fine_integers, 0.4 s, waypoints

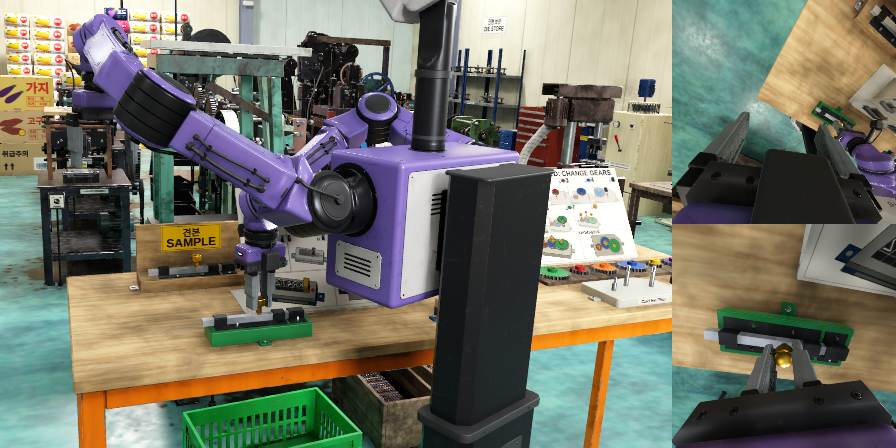R 336 155 74, 0 1 -100, -3 -100 -1, 25. L 460 419 367, 0 0 -100, 0 -100 0, 94. Base. Camera -737 961 559, 71 -67 -23, -68 -73 5
33561,15533,7397,-31283,524,25,2455,45997,41916,36748,31409,8,1,9400,0,0,0

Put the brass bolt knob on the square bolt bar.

33399,15296,7275,-25882,17735,16,19,46020,41833,36769,31420,9,2,9400,3,1,-5
